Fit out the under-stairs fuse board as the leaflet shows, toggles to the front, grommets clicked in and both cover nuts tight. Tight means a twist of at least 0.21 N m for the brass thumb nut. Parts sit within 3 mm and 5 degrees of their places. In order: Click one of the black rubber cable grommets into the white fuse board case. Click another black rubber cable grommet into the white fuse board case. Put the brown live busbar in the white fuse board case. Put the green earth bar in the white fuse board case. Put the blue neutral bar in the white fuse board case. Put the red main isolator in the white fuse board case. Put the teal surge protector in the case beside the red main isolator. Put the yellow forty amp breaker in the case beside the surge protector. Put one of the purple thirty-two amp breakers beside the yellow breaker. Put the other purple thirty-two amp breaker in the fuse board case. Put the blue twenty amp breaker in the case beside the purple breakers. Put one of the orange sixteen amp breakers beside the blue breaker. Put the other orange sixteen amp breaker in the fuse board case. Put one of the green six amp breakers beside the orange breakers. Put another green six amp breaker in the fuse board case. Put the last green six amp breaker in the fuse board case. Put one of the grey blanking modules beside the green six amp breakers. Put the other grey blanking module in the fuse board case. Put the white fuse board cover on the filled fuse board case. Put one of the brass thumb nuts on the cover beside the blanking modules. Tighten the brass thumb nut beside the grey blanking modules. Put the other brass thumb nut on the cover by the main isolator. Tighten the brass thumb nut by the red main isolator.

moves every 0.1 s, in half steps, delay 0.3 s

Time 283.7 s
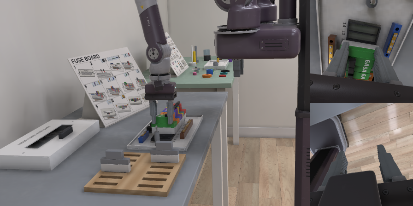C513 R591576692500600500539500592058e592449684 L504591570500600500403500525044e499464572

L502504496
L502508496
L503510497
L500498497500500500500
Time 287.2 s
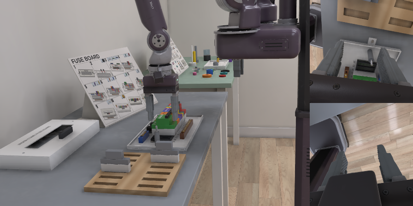C513 R591576692500600500539501592058e592449684 L505578531500600501403500525062e499452527

L502518432
L503538458
L500554482
L499552496
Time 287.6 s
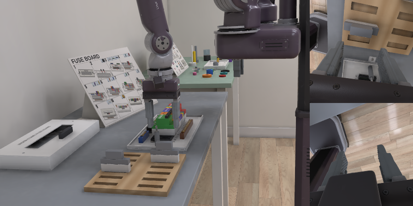C513 R591576692500600500539500592058e592449684 L505579516500600501403500525062e502452515

L500542497
L503528500
L503518500
L500506500
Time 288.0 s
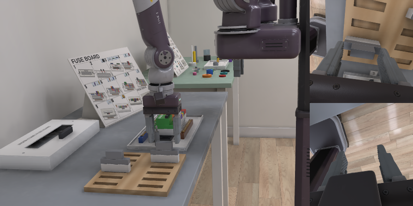C513 R591576692500600500539500592058e592449684 L505590511501600501403500525062e499464508

hold
hold
hold
hold
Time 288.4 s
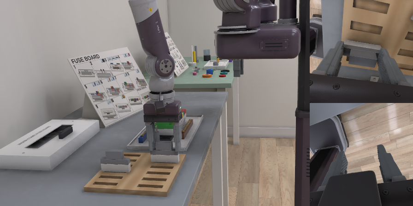C513 R591576692500600500539500592058e592449684 L505593511500600500403500525062e499466508

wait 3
L498500501500500500460
L497500503500500500460
L498500501500500500460
L500500500500500500490
L502500499500500500490
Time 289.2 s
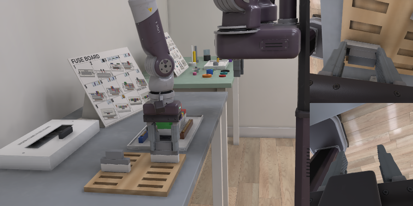C513 R591576692500600500539500592058e592449684 L504593511500600500403500525044e499466508

L502500499500500500490
hold
L500500500
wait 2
L502496499
L500490500
L500482500
L500476500
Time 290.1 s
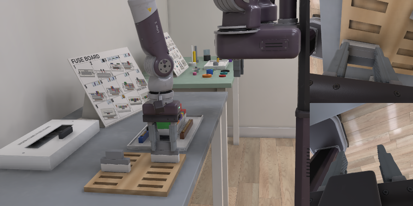C513 R591576692500600500539500592058e592449684 L504593511501600500403500525044e498466508

L504468505
L506466513
L512476529
L517488544
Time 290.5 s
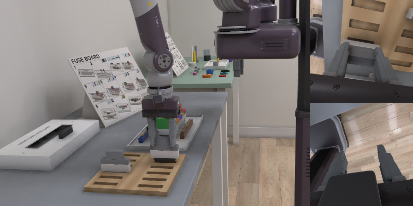C513 R591576692500600500539500592058e592449684 L504589511500600500403500525044e499463509

L517496549
L517500549501500502500
L518500548
L518498548
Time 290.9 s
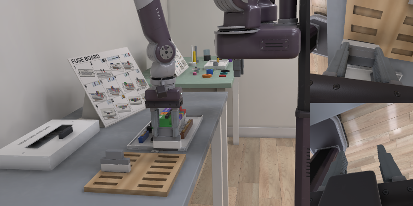C513 R591576692500600500539500592058e592449684 L507585520501600500403501525044e499458517

L517498549e482506553
L517500549
L514500549
L515498551
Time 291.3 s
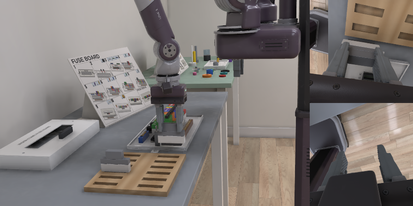C513 R591576692500600500539500592058e592449684 L510585529500600500403500525044e497459525

L515498551
L517500549
L517500549
L515500551
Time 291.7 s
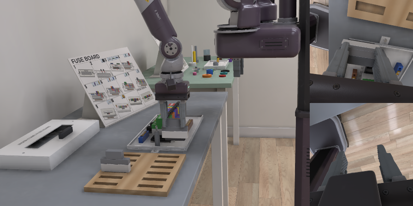C513 R591576692500600500539500592058e592449684 L513585540500600499403500525044e495460538

L512500553
L508498552
L493498546
L475500541
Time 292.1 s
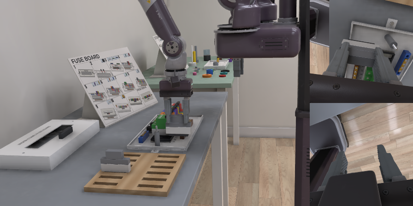C513 R591576692500600500539500592058e592449684 L516585552500600499403500525044e498461558

L461502531
L453504522
L454504517
L460504512
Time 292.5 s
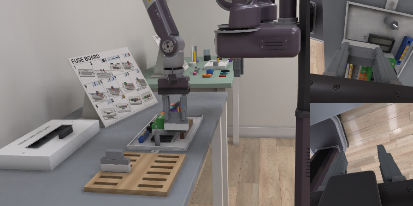C513 R591576693500600500539500592058e592449684 L514585560500600500403500525044e500460566

L473508508
L487514506
L495514504
L498508501
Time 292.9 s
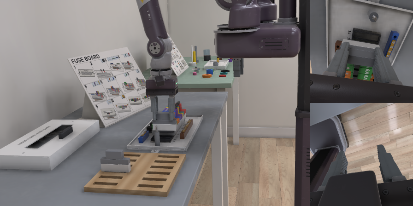C513 R591576692500600500539500592058e592449684 L504586564500600500403500525044e499459566

L502504499
hold
hold
hold
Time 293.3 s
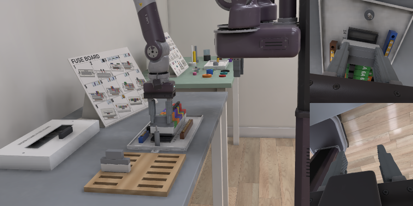C513 R591576692500600500539500592058e592449684 L503589565500600500403500525044e498462567

hold
hold
L502498496
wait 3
L500500500
L498502501
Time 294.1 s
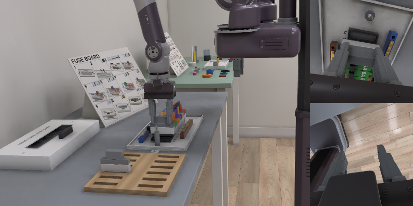C513 R591576692500600500539500592058e592449684 L503589565500600500403500525044e498462567

L498504501
L498506501
L500506500
L502504499
L502504499
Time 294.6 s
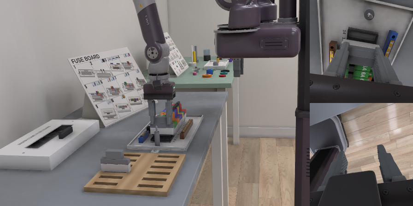C513 R591576692500600500539500592058e592449684 L503590566500600500403500525044e498463568

L502506499
L502506499
L500504497
L500504497
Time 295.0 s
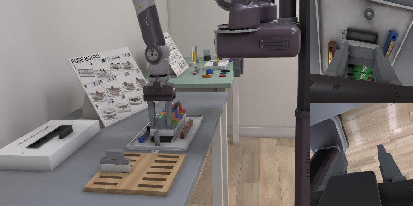C513 R591576692500600500539500592058e592449684 L503591566500600500403500525044e498464568

L500506497
L500510497
L500500497500500500500
hold
